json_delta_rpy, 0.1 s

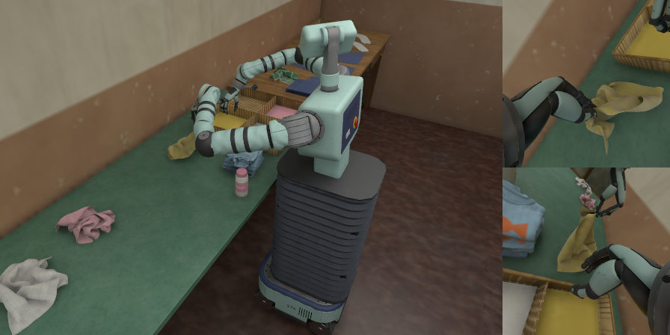R 540 -136 174, 0 0 -100, 45 89 0, 35, tips 13 16 104, 18 63 105, 4 63 105. L 580 76 198, 0 0 -100, -97 25 0, 0, tips 12 -31 105, 18 -40 105, 3 -38 105. Base. Camera -280 1219 1016, 37 -71 -60, -88 -47 2

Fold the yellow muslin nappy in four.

{"right": {"grip": 0.44}, "left": {"position": {"x": 0.3, "y": 0.0, "z": 16.3}, "rotation": {"roll": 0.1, "pitch": 0.0, "yaw": -1.0}, "grip": 0.01}}
